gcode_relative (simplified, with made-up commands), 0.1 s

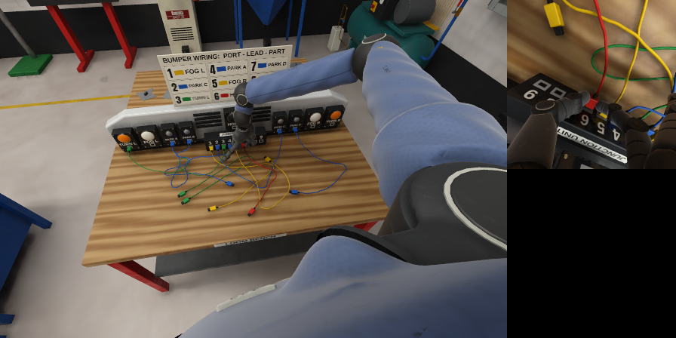R 822 -406 908, 25 -13 -96, -4 99 -15, 64, tips 0 -14 177, 15 126 155, -15 18 177. Base. Head -30 53. Camera 120 -47 1751, 52 -30 -80, -51 -86 0

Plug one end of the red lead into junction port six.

G91 G1 X-0.2 Y0.3 Z0.0 A0.0 B0.0 C0.0 S51.1
M100 (thumb) 0.0 -2.4 -1.1
M100 (middle) 0.0 -1.0 0.4
